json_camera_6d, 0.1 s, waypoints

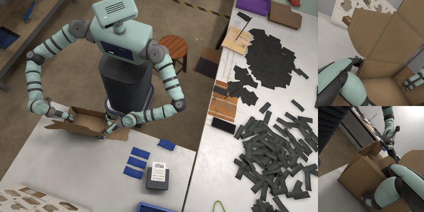R -551 82 1240, 8 44 89, 98 13 -15, 14, tips 13 27 103, 18 54 105, 3 54 105. L -354 117 1206, -90 -26 35, 34 -92 20, 81, tips 13 31 89, 18 -110 89, 4 -111 91. Base. Camera 1992, 10 -41 -91
{"right": {"position": [-0.551, 0.082, 1.240], "rotation": [0.183, -0.888, 0.422, 0.980, 0.132, -0.148], "gripper": 0.014, "thumb": [0.013, 0.027, 0.103], "index": [0.018, 0.054, 0.105], "middle": [0.003, 0.054, 0.105]}, "left": {"position": [-0.354, 0.117, 1.206], "rotation": [-0.271, -0.304, -0.913, 0.341, -0.918, 0.204], "gripper": 0.081, "thumb": [0.013, 0.031, 0.089], "index": [0.018, -0.110, 0.089], "middle": [0.004, -0.111, 0.091]}, "base": [0.000, 0.000, 0.000]}

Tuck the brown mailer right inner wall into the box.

{"right": {"position": [-0.551, 0.083, 1.240], "rotation": [0.221, -0.881, 0.418, 0.974, 0.182, -0.131], "gripper": 0.000, "thumb": [0.015, 0.045, 0.096], "index": [0.017, 0.040, 0.100], "middle": [0.004, 0.042, 0.099]}, "left": {"position": [-0.353, 0.115, 1.206], "rotation": [-0.269, -0.297, -0.916, 0.343, -0.919, 0.198], "gripper": 0.080, "thumb": [0.013, 0.031, 0.089], "index": [0.018, -0.110, 0.090], "middle": [0.004, -0.111, 0.091]}, "base": [0.000, 0.000, -0.001]}
